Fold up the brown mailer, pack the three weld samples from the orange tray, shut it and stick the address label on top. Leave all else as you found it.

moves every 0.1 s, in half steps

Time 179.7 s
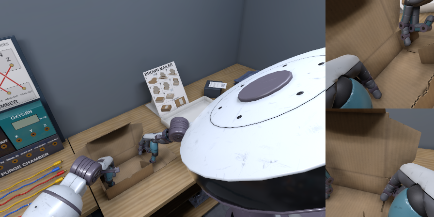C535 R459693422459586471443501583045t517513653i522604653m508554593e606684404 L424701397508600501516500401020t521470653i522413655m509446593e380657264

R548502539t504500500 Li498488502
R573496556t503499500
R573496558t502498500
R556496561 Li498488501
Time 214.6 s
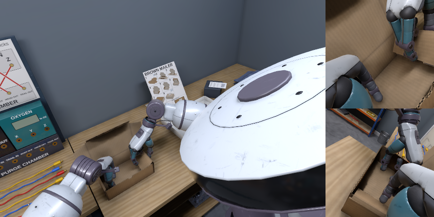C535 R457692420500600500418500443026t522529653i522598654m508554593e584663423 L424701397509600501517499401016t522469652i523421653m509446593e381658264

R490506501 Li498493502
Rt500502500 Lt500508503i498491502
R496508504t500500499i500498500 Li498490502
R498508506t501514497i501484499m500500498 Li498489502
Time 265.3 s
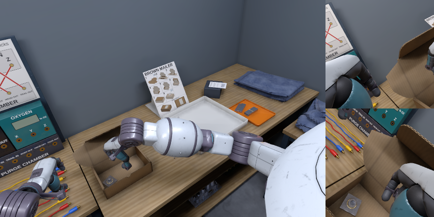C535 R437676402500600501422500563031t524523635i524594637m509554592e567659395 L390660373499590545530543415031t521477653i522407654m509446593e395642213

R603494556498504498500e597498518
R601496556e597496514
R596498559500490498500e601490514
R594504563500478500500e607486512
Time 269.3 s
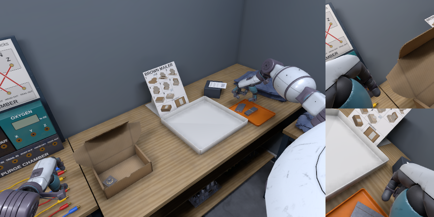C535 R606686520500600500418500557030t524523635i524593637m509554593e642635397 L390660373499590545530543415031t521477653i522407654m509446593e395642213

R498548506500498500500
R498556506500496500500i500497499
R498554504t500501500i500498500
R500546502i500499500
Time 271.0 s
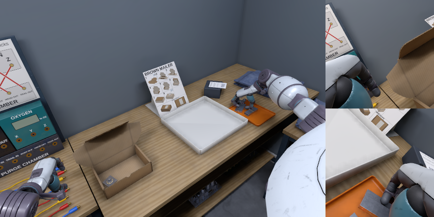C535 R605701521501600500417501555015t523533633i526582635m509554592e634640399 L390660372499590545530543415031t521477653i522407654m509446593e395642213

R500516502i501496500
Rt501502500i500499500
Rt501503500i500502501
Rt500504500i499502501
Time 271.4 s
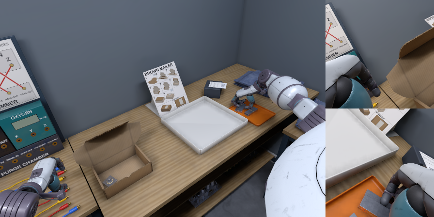C535 R605702521501600500416501555012t524535633i526580634m509554592e634640399 L390660372499590545530543415031t521477653i522407654m509446593e395642213

hold
Rt500504500
Rt501504500
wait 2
Rt501499499
Rt501502498i500498500m500500499
Rm500500497
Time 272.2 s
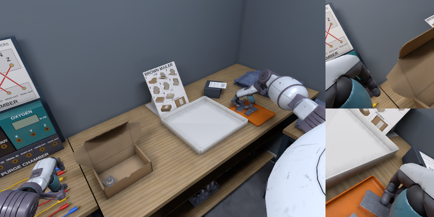C535 R605702521500600500416500555009t523538633i526580634m509554592e634640399 L390660372499590545530543415031t521477653i522407654m509446593e395642213

Rm500500496
hold
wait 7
R500508500
R500504500e508496498
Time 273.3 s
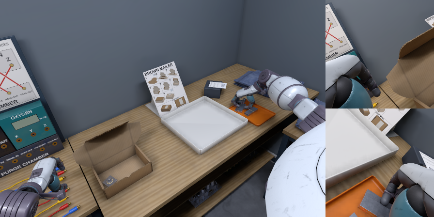C535 R605702521500600500416500555009t524538632i526580634m509554588e634640399 L390660372499590545530543415031t521477653i522407654m509446593e395642213

R500496500
R500484500
R500468500i500498500m500500499
R500450500t500503500i500497499m500500498
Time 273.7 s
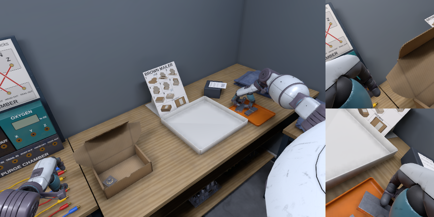C535 R605700521500600500416500555008t524539632i526579634m509554588e637638399 L390660373499590544530543415031t521477653i522407654m509446593e395642213

R500434500t500503499i500497499m500500498
R500426500t500497501i500501501m500500502
R500450502t500500502i500499502m500500506
Rt500502502i500497502
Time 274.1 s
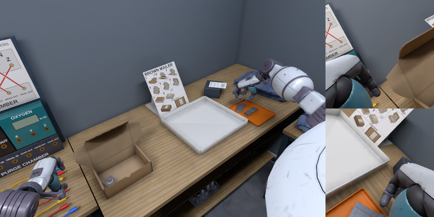C535 R605685521500600501417500555006t524539633i526578635m509554589e640634399 L390660373499590545530543415031t521477653i522407654m509446593e395642213

Rt500504501
Rt500505500i501495500
Rt500504500i501494500
Ri501494500
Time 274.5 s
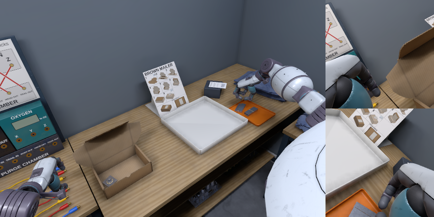C535 R605686521500600500416500555000t524545634i527572636m509554593e639634399 L390660373499590544530543415031t521477653i522407654m509446593e395642213

R500498500t500498500i500502500
R500492500t500494499i499508499
R502482498t500490500i498511500
R502484498t500489501i498511500
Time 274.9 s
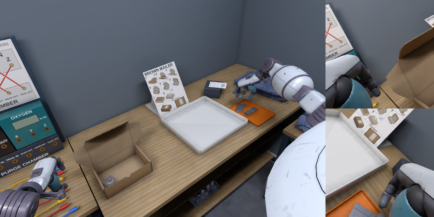C535 R605685521500600500416500555003t524542633i527575635m509554593e640633399 L390660373499590544530543415031t521477653i522407654m509446593e395642213

Rt500489501i499511500
Rt500492501
Rt500496499
hold
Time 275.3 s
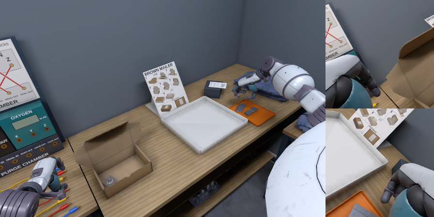C535 R605683521500600500416500555021t524529634i525588635m509554593e640633399 L390660373499590544530543415031t521477653i522407654m509446593e395642213

R500512500
R500530500
R498552500
R498564500
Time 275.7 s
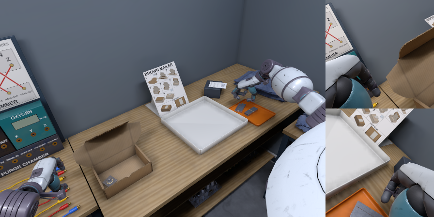C535 R605689521500600500416500555022t524529633i525588635m509554593e639635399 L390660372499590544530543415031t521477653i522407654m509446593e395642213

R500564500
R502554500
R500540498
R500526498
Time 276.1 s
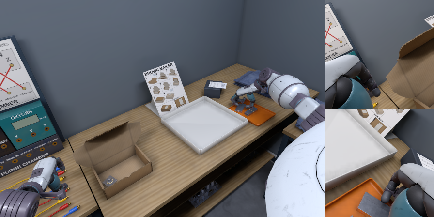C535 R605699521500600500416500555022t524529633i525588635m509554593e636639399 L390660373499590544530543415031t521477653i522407654m509446593e395642213

R502518500
R500512500
R500514500
Rt500499501i499500500
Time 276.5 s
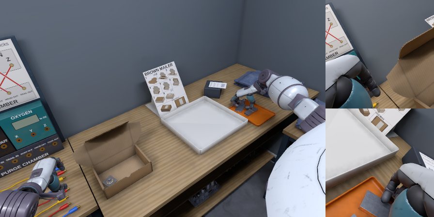C535 R605701521501600500416501555021t524529633i526588635m509554593e635640399 L390660372499590545530543415031t521477653i522407654m509446593e395642213

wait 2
Rt500502501i500497500
R500516502t500504500i500495500
Rt500505500
Ri500495500
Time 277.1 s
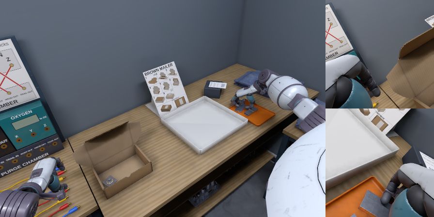C535 R605701521501600500417501555017t523531633i526583635m509554593e634640399 L390660372499590545530543415031t521477653i522407654m509446593e395642213

Ri501496501
Rt501502501i501496501
Rt501503501i501496501
R502514500t501504500i500499501
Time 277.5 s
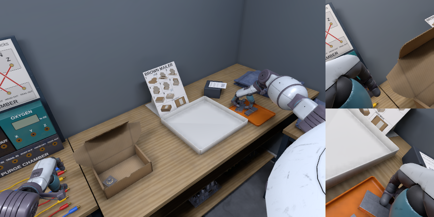C535 R605702521501600500416500555012t524534634i527578635m509554593e634640399 L390660372499590545530543415031t521477653i522407654m509446593e395642213

Ri499502501
Rt500502500
Rt501502499i500497500m500500499
Rm500500497
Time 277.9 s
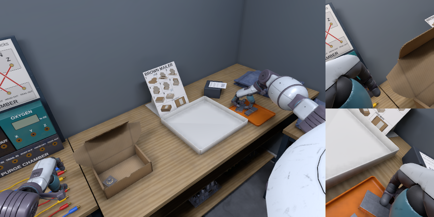C535 R605702521500600500416500555010t524536633i526578634m509554592e634640399 L390660372499590545530543415031t521477653i522407654m509446593e395642213

Rm500500496
Rt501503499
hold
R502510500
R502504500
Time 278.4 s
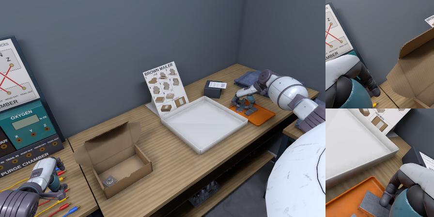C535 R605702521500600500416500555009t524536633i526577634m509554589e635640399 L390660372499590545530543415031t521477653i522407654m509446593e395642213

R502494500
R502482500i500496499m500500499
R500464500t500503499
R500448500t500504499i501495498m500500498
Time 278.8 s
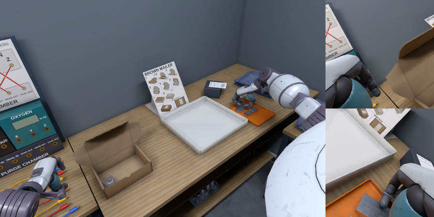C535 R605697521500600500416500555005t524538632i527574634m509554588e637639399 L390660373499590544530543415031t521477653i522407654m509446593e395642213

R500434500t500504499i500497499m500500498
R498428500t500500501i500501502m500500506e516470503
R498450500t500502501i500499502
R502482500t500503501i500497501
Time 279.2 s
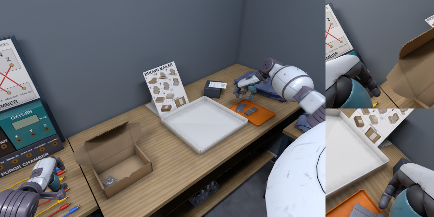C535 R605685521500600500416500555002t524541633i527573635m509554593e640634399 L390660372499590545530543415031t521477653i522407654m509446593e395642213

Rt500505500i501495500
Rt500505500i501495500
R500500500t500504500i501496500
Rt500499500i499504500
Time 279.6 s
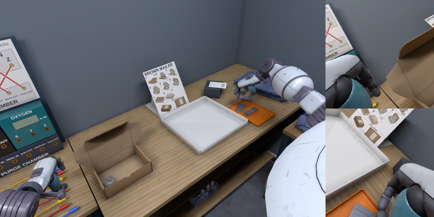C535 R605685521500600500416500555000t524546633i528567635m509554593e640634399 L390660373499590544530543415031t521477653i522407654m509446593e395642213

R500492500t500494500i499509500
R498486502t500490500i498512500
R498488502t500489502i499511500
Rt500489502i498511500
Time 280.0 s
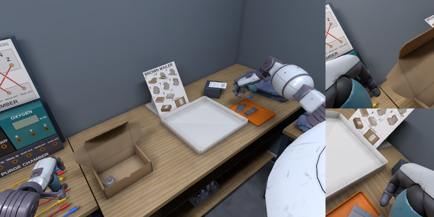C535 R605683521500600500416500555012t524535634i526581635m509554593e640633399 L390660373499590544530543415031t521477653i522407654m509446593e395642213

Rt500491500i499508500
Rt500495499i499505500
hold
R500504500
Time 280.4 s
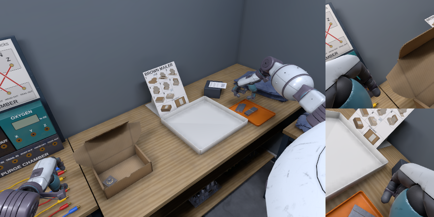C535 R605683521500600500416500555021t524529633i525588635m509554593e639633399 L390660373499590544530543415031t521477653i522407654m509446593e395642213

R502520498
R502538498
R502558498
R502564500
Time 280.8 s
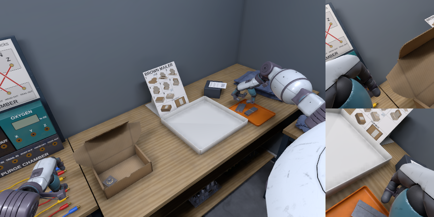C535 R605692521500600500416500555022t524529634i525588635m509554593e639636399 L390660373499590544530543415031t521477653i522407654m509446593e395642213

R504562500
R502548500
R500534498
R500522498
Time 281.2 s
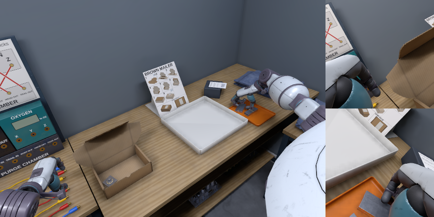C535 R605701521500600500416500555021t524529633i525588635m509554593e636640399 L390660373499590544530543415031t521477653i522407654m509446593e395642213

R502516500
R500516500
hold
hold
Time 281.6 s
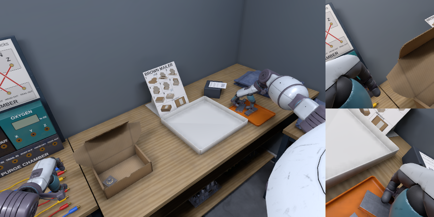C535 R605701521501600500416501555021t524529633i525588635m509554593e635640399 L390660372499590545530543415031t521477653i522407654m509446593e395642213

Rt501499501
hold
Rt500502501i500498500
R500516502t500505500i500495500
hold
Ri501495500
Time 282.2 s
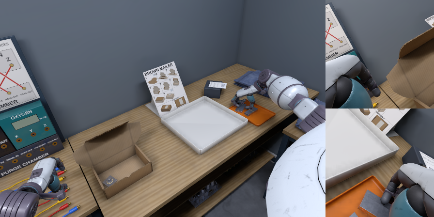C535 R605701521501600500417501555017t523532633i525584635m509554593e634640399 L390660372499590545530543415031t521477653i522407654m509446593e395642213

R500516500i501496501
Ri501496501
R502516500t501502501i500496501
Rt501503501i499501501
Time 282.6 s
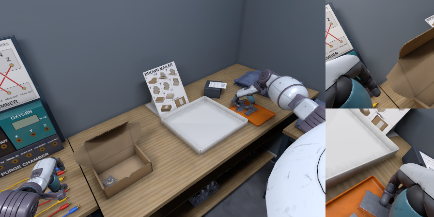C535 R605702521501600500416500555012t523534633i527579635m509554593e635640399 L390660372499590545530543415031t521477653i522407654m509446593e395642213

Rt501504500
Rt501504500
Rt501504500
Rt501500500i500500501
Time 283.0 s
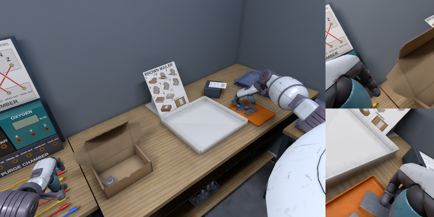C535 R605702521500600500416500555009t524537633i526579634m509554593e635640399 L390660372499590545530543415031t521477653i522407654m509446593e395642213

Rt501502499i501497500m500500498
Rm500500496
Ri500497500
Rm500500497
R500510500
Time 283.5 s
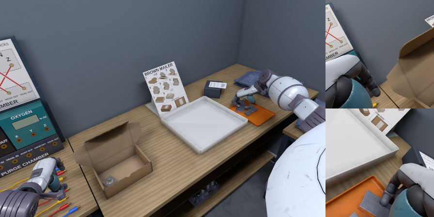C535 R605702521500600500416500555009t524537633i526578634m509555589e635640399 L390660372499590545530543415031t521477653i522407654m509446593e395642213

R500504500
R502492500
R502478500t501503499m500500499
R502462500t500503499i500497499
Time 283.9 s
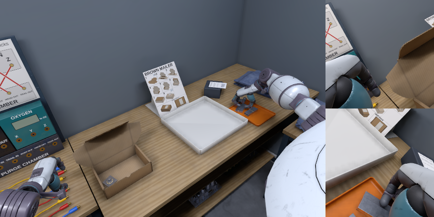C535 R605699521500600500416500555007t524539633i526577635m509555588e636640398 L390660373499590544530543415031t521477653i522407654m509446593e395642213

R500446500t500504499i500496499m500500498
R498432500t500504499i500497499m500500498
R498430502t500500501i500500501m500500506e514470503
R500456502t500502501i500497501
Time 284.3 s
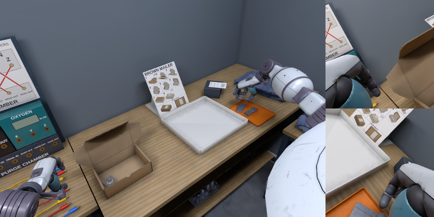C535 R605685521500600500416500555002t524542632i527575635m509554590e639635399 L390660373499590544530543415031t521477653i522407654m509446593e395642213

Rt500503501
Ri501496501
Rt500504500i501495500
Rt500504500i501495500
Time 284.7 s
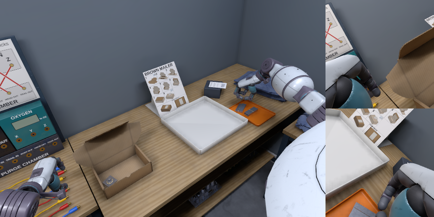C535 R605685521500600500416500555000t524545633i528570636m509555593e640634399 L390660373499590544530543415031t521477653i522407654m509446593e395642213

Ri500495500
R500496500t500497500i499505500
R500490498t500492500i499510500
R500486498t500489500i499513500
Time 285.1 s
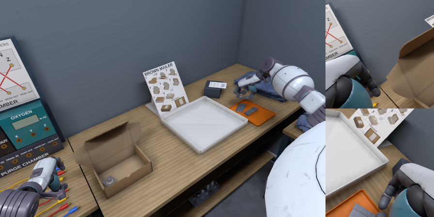C535 R605684521500600500416500555002t524542633i527574635m509555593e640634399 L390660373499590544530543415031t521477653i522407654m509446593e395642213

R500490498t500488502i499512500
R500496500t499489502i498511500
Rt500492500
Ri499504500
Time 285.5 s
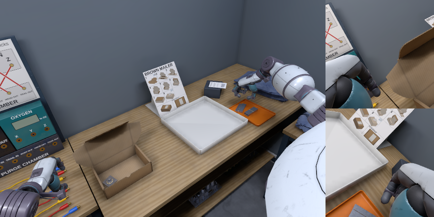C535 R605683521500600500416500555020t524530634i525587635m509555593e640633399 L390660373499590544530543415031t521477653i522407654m509446593e395642213

hold
R500508500
R500524500
R500544498
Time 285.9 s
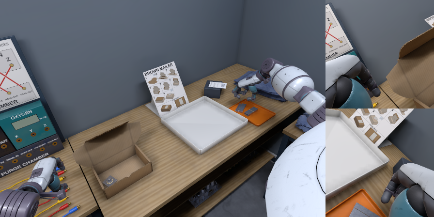C535 R605686521500600500416500555022t524529634i525587635m509555593e640634399 L390660373499590544530543415031t521477653i522407654m509446593e395642213

R502562500
R502566500
R502560500
R500544500
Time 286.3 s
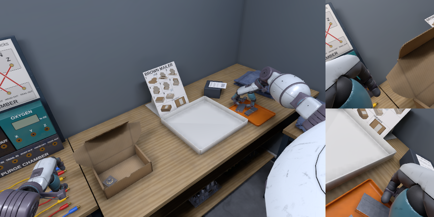C535 R606698521500600500416500555022t524529634i525587635m509555593e637639398 L390660373499590544530543415031t521477653i522407654m509446593e395642213

R500530498
R500520498
R502514500
hold
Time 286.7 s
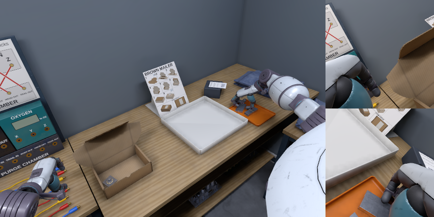C535 R605701521501600500416500555021t524529633i525587635m509555593e636640399 L390660372499590545530543415031t521477653i522407654m509446593e395642213

hold
hold
R502514500t500499501
hold
R502516500t500503501i500496500
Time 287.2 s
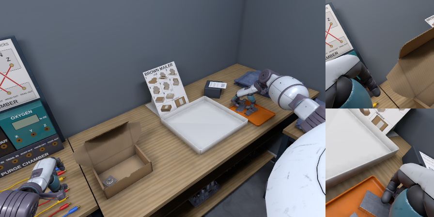C535 R606701521501600500417501555021t524529633i525587635m509555593e635640399 L390660372499590545530543415031t521477653i522407654m509446593e395642213

R502518502t500504501i501495500
R500520502i500495500
R500522502t500503500i501495500
Ri501495500
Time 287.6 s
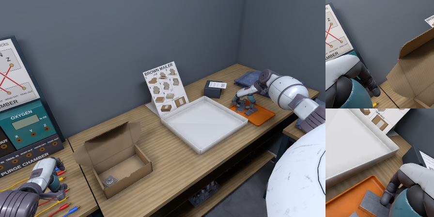C535 R606701521501600500417501555014t524533633i526581635m509555593e635640399 L390660372499589545530543415031t521477653i522407654m509446593e395642213

Rt501503500i501495500
Rt501503501i500501501
Rt500504501i499502501
Rt500504501
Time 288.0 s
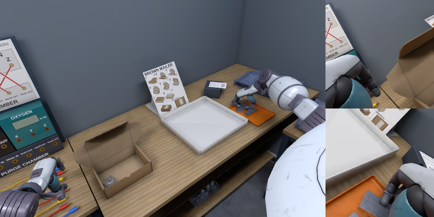C535 R606702521501600500416501555010t523536633i526579634m509555593e635640399 L390660372499590545530543415031t521477653i522407654m509446593e395642213

Rt500504500
Rt501499500i500500501
Rt501502499i500497500m500500498
Rm500500496
hold
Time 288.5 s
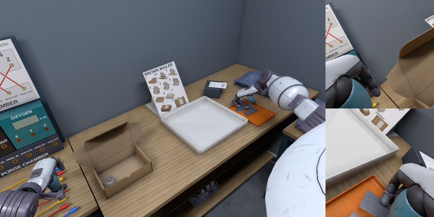C535 R605702521500600500416500555009t523537633i526578634m509555590e635640399 L389660372499590545530543415031t521477653i522407654m509446593e395642213

Rt501503499m500500497
R502516500
R502512500
R502502500
R502490500
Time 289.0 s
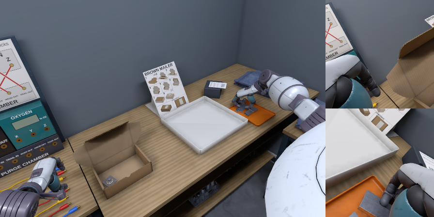C535 R606702521500600500416500555009t523537633i526578635m509555588e635640399 L390660373499590544530543415031t521477653i522407654m509446593e395642213

R500472500i500497499m500500499
R500456500t501503499i501496499
R500440500t501504499m500500498
R500428500i500497499e516470503
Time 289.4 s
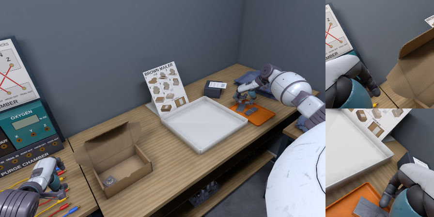C535 R606694521500600500417500555004t524540632i527575634m509555587e638638398 L390660373499590545530543415031t521477653i522407654m509446593e395642213

R500436500t500499501i500500501m500500506e514472505
R500466500t499502502i500497502e508484502
Rt499503502
Rt500505501i501496501
